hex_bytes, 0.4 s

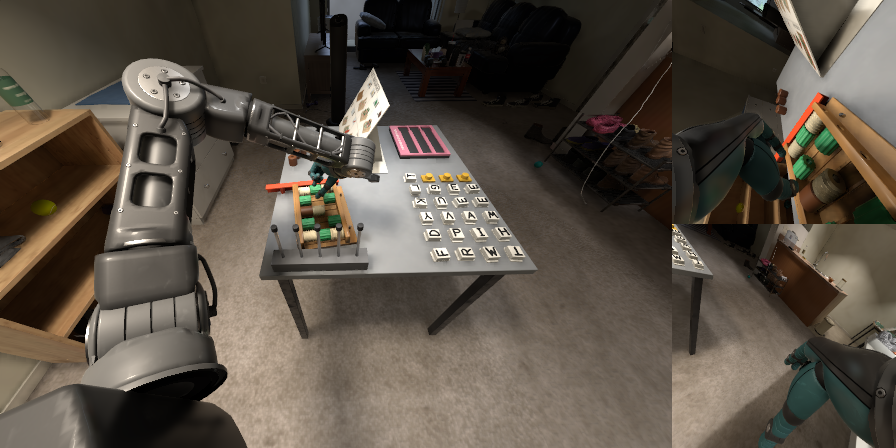R 409 393 -280, 0 100 0, 89 0 45, 96, tips 15 -12 123, 21 106 124, 4 106 125, -13 107 122. L -60 453 544, -51 86 -6, 24 8 -97, 23, tips 15 -20 124, 15 -73 125, 6 -43 74, -10 -40 66. Base. Head 63 49. Camera 555, 0 75 66, 100 0 0

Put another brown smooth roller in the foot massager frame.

8008008008008008000008008008008008008008008008008008008007A964A831830ACD62BBE27FF8138008017F4800800800800800800800800800800800800
